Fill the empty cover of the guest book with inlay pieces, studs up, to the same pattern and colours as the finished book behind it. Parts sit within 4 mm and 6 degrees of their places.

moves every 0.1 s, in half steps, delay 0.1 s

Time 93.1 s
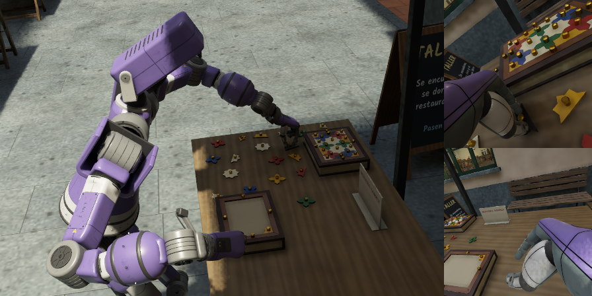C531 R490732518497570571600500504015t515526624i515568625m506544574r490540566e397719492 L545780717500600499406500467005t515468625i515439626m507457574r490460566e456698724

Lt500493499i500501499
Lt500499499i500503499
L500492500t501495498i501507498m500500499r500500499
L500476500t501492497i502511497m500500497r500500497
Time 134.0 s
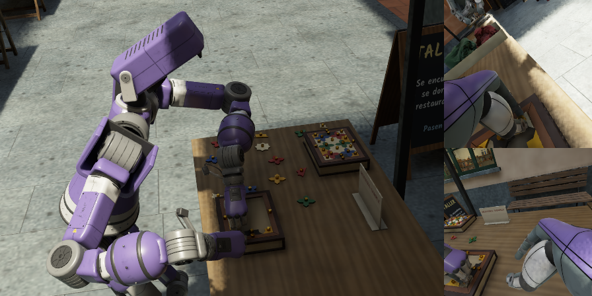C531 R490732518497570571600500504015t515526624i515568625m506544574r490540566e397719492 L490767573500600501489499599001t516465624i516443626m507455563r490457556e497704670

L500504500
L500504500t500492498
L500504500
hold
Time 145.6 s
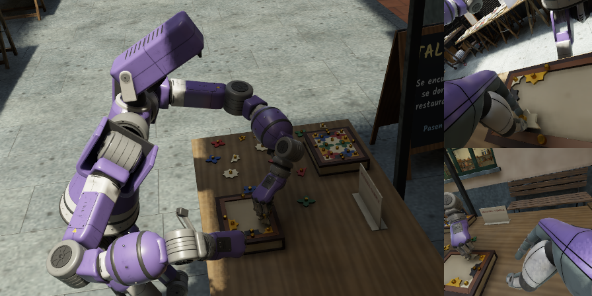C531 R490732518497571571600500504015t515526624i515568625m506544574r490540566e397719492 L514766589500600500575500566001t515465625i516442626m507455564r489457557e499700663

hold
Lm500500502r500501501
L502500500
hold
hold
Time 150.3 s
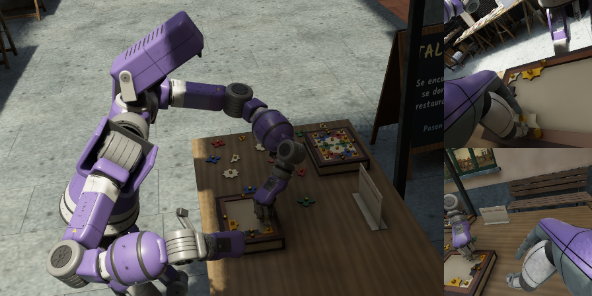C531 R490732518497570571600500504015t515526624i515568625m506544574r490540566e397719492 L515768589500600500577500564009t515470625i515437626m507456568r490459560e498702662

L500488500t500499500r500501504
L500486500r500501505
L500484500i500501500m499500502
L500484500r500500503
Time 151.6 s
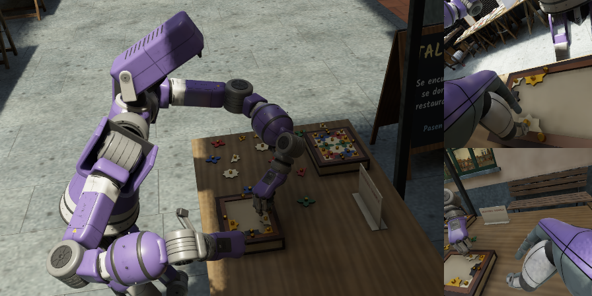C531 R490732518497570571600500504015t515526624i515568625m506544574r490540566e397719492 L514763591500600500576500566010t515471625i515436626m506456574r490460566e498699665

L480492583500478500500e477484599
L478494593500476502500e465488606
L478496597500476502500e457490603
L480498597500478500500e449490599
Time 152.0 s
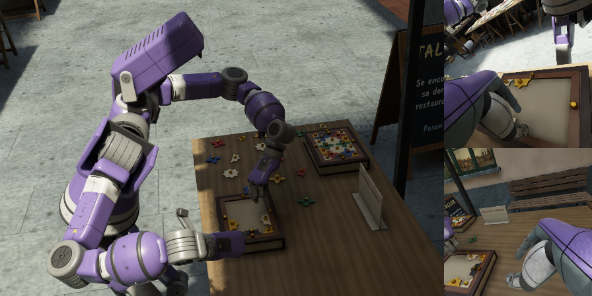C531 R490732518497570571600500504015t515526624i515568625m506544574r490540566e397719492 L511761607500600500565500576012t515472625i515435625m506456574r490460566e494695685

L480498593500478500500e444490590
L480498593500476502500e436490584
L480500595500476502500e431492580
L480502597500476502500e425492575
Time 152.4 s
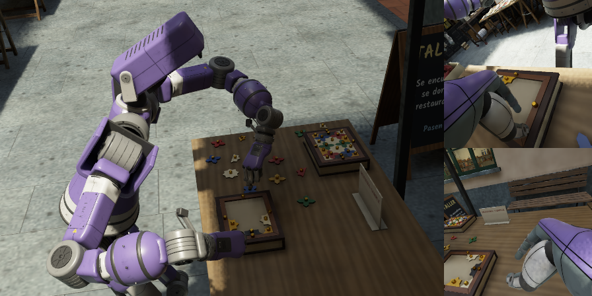C531 R490732518497570571600500504015t515526624i515568625m506544574r490540566e397719492 L506760627500600500551500586012t515472625i515435625m506456574r490460566e482693705

L478500597502476500500e421492569
L478498595502476500500e418490563
L478498593500476502500e416490555
L480500593500476502500
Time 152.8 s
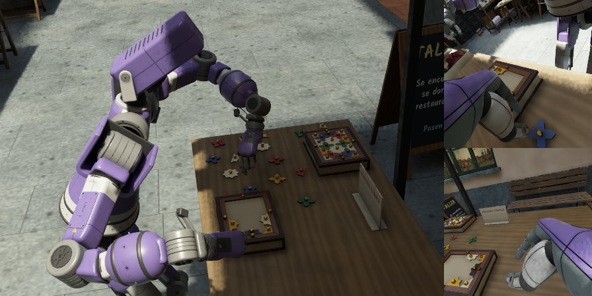C531 R490732518497570571600500504015t515526624i515568625m506544574r490540566e397719492 L502760648500600500534500594012t515472625i515435625m506456574r490460566e465691720

L480502595500476500500
L480502595502476500500
L480504595502476500500
L480512591500476500500
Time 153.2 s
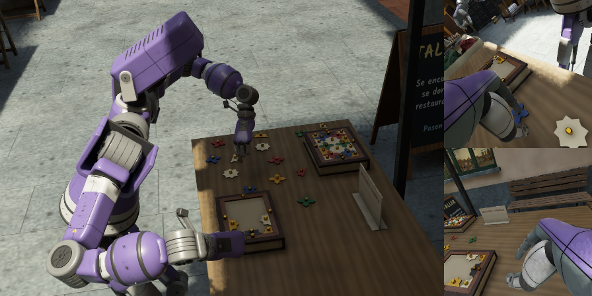C531 R490732518497570571600500504015t515526624i515568625m506544574r490540566e397719492 L497760668500600500517500599012t515472625i515435625m506456574r490460566e446689729

L480520595500476500500
L480526593500476502500
L482528583500478502500
L485532571502482500500
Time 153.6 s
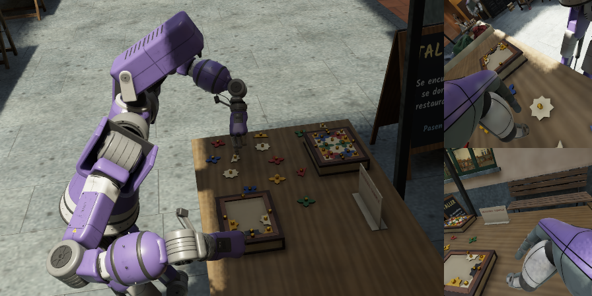C531 R490732518497570571600500504015t515526624i515568625m506544574r490540566e397719492 L493764688500600500499500600012t515472625i515435625m506456574r490460566e432688732

L489532551502486500500
L492528536
L495522520500496500500
L499510508
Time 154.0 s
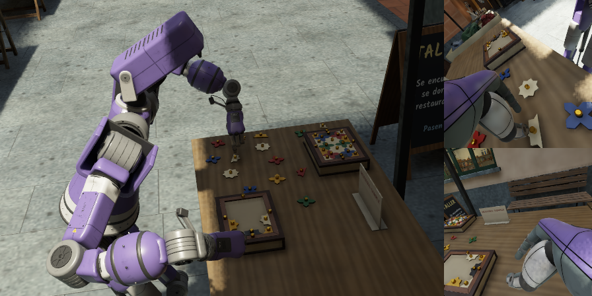C531 R490732518497570571600500504015t515526624i515568625m506544574r490540566e397719492 L490770700499600500488500599012t515472625i515435625m506456574r490460566e428687733

hold
L500500500
hold
L500502500
L500508500
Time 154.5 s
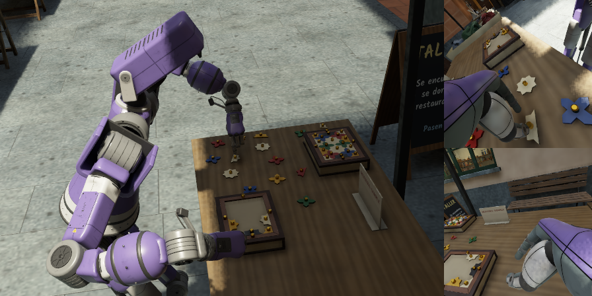C531 R490732518497570571600500504015t515526624i515568625m506544574r490540566e397719492 L490772701500600500488500599012t515472625i515435625m506456574r490460566e428687733

L500514502
L502522502
L502526502
L500526500
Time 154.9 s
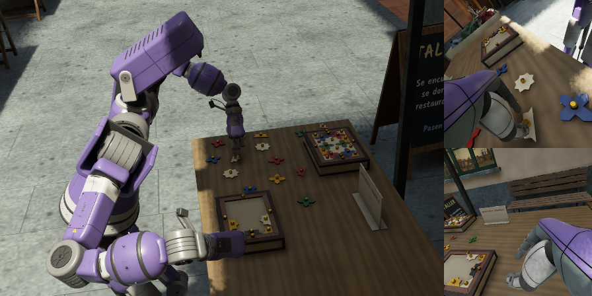C531 R490732518497570571600500504015t515526624i515568625m506544574r490540566e397719492 L490775701499600500488500599012t515472625i515435625m506456574r490460566e429688732

L500520500
L500516500
L500510500
hold
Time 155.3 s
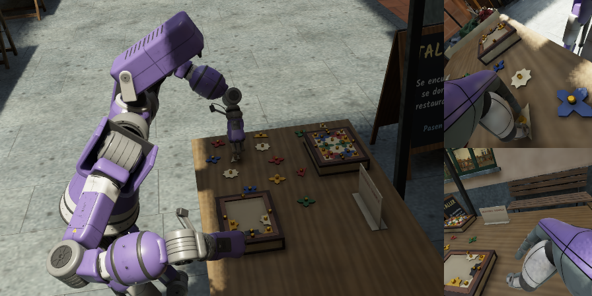C531 R490732518497570571600500504015t515526624i515568625m506544574r490540566e397719492 L490779701500600500488500599012t515472625i515435625m506456574r490460566e431689732

hold
Lt501496499
Lt500493500i500503501
hold
Li500504500
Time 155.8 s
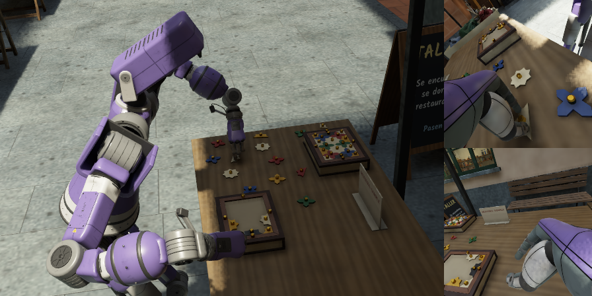C531 R490732518497570571600500504015t515526624i515568625m506544574r490540566e397719492 L490779701500600500488500599007t515468624i515435626m506456574r490460566e432689732

Lt500495500i501507500
Lt500495500i501507500
Lt500494500i501506500
Lt500496498i500504498
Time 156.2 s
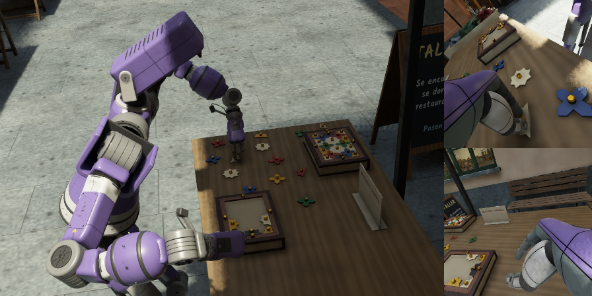C531 R490732518497570571600500504015t515526624i515568625m506544574r490540566e397719492 L490779701500600500488500599001t515464625i516440627m506456574r490460566e432689732

Lt501492497i501508497m500500497r500500498
Lt501491496i501510496r500500497
Lt501490497m500500497
Li502510497m500500497r500500497
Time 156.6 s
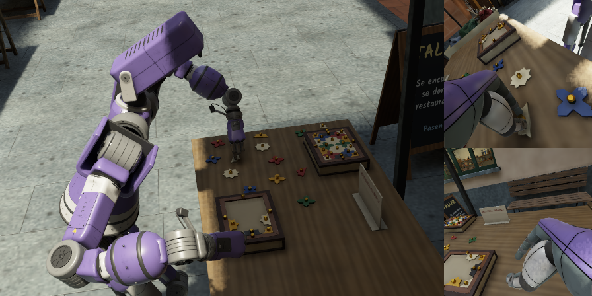C531 R490732518497570571600500504015t515526624i515568625m506544574r490540566e397719492 L490779701500600500488500599000t515463624i516441626m506456572r490460564e432689732

Lm500500497r500500497
hold
Lm500500497r500499497
hold
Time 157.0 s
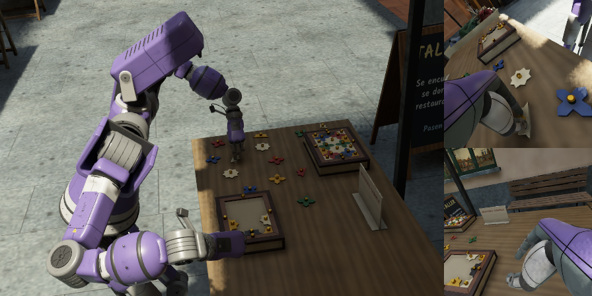C531 R490732518497570571600500504015t515526624i515568625m506544574r490540566e397719492 L490779701500600500488500599000t515463625i516441626m506456569r490460561e432689732

L500488500
L500470500m500500497r500499497
L500452494500498498500
L499436484
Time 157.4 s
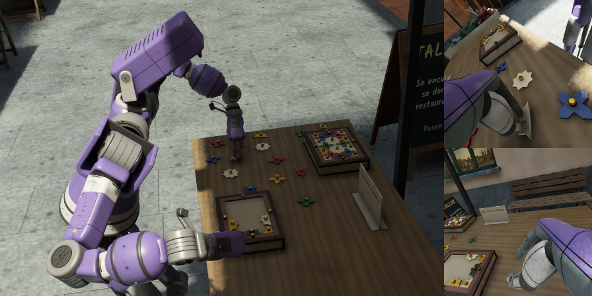C531 R490732518497570571600500504015t515526624i515568625m506544574r490540566e397719492 L490775701500600500487500599000t515463625i516441626m506456566r490458558e430689732

L496436464500498500500m500499497r500499499
L498442444500496500500e476496500
L497460428500492500500
L497476420500492500500
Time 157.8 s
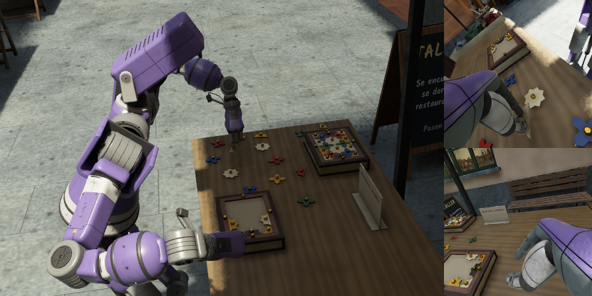C531 R490732518497570571600500504015t515526624i515568625m506544574r490540566e397719492 L490763692501600501485499599000t515463625i516441626m507455563r490457556e424686733

L498486414498492500500
L498494414498492502500
L496496414500492500500
L496496412500492500500
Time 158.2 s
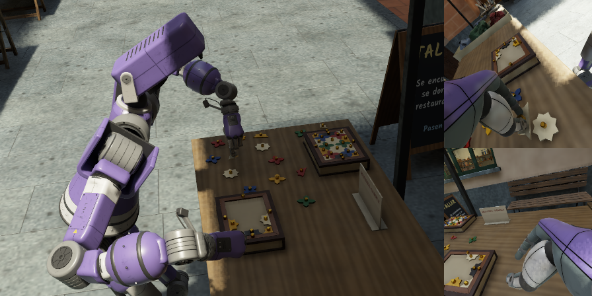C531 R490732518497571571600500504015t515526624i515568625m506544574r490540566e397720491 L489760674500600501479499598000t515463625i516441626m507455562r490457556e426687733

L496496412498490500500
L496498412498490500500e551506491
L498500414498490500500e559504488
L498500412498490500500e567508484
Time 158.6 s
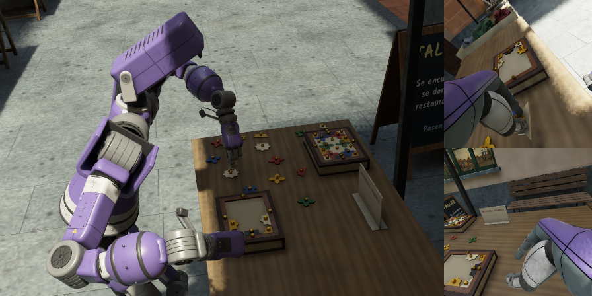C531 R490731518497571571600500504015t515526624i515568625m506544574r490540566e397719492 L488759656500600501472499596000t515463625i516441626m507455562r490457556e435689732

L496502412500490500500
L496496414500490500500t502490497
L496498414498490500500
L496502414498490500500
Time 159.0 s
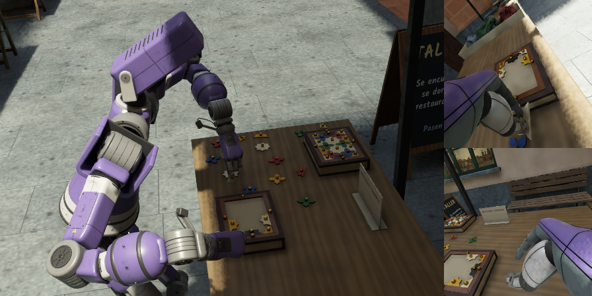C531 R490732518497571571600500504015t515526624i515568625m506544574r490540566e397719492 L488760637500600501466499594000t515463625i516441626m507455562r490457556e451692727

L498502414500490500500
L498502412500490500500e584532439
L498502414500492500500
L497506418500492498500
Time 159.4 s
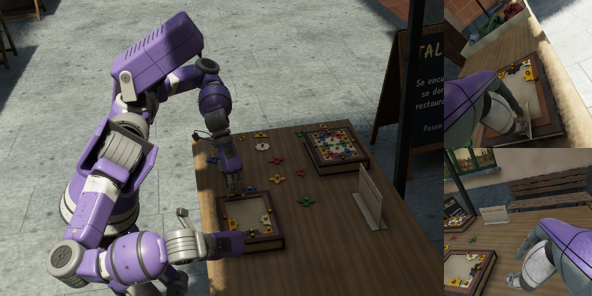C531 R490732518497571571600500504015t515526624i515568625m506544574r490540566e397719492 L487760619500600501459499591000t515463625i516441626m507455562r490457556e468699716

L497512426498492498500
L498520440
L497524460500498500500
L498526476
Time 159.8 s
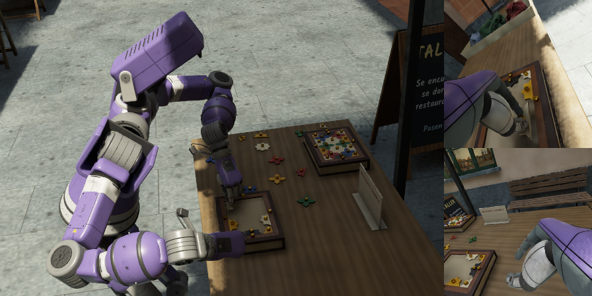C531 R490732518497571571600500504015t515526624i515568625m506544574r490540566e397719492 L487763604500600500456500590000t515463625i516441626m507455562r490457556e480707703

L499516490
L498508498
hold
hold
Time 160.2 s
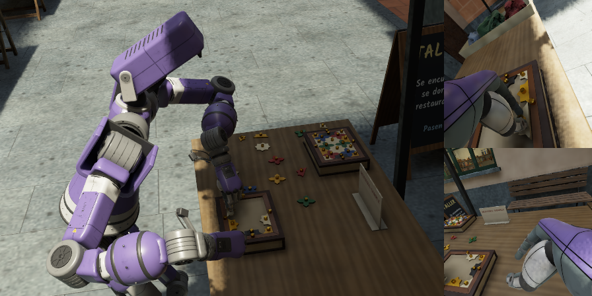C531 R490732518497571571600500504015t515526624i515568625m506544574r490540566e397719492 L486766602500600501455500589000t515463625i516441626m507455562r490457556e481710699

hold
L502500502
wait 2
L502502500
hold
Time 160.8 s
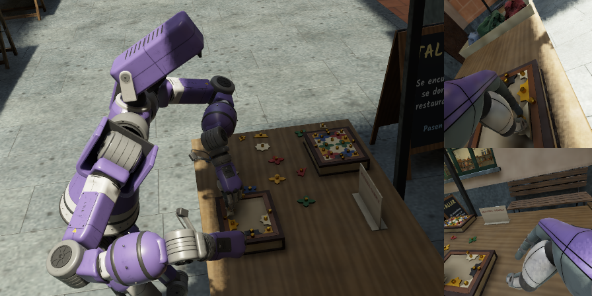C531 R490732518497570571600500504015t515526624i515568625m506544574r490540566e397719492 L487766602500600501455500590000t515463625i516441626m507455562r490457556e481710699

L500504500
hold
L500504500
L500504500
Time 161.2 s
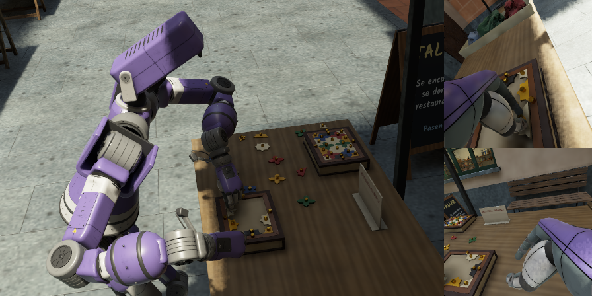C531 R490732518497570571600500504015t515526624i515568625m506544574r490540566e397719492 L487767603500600501455500589000t515463625i516441626m507455562r490457556e481711699

L498504500
hold
L498502500
L500502500
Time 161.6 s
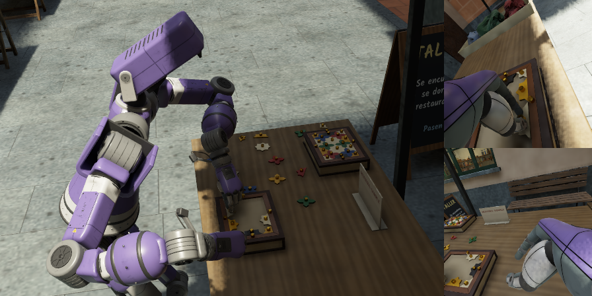C531 R490732518497570571600500504015t515526624i515568625m506544574r490540566e397719492 L487768603500600501455500589000t515463625i516441626m507455562r490457556e481711699

L500502500
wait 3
L500502500
hold
L500502500
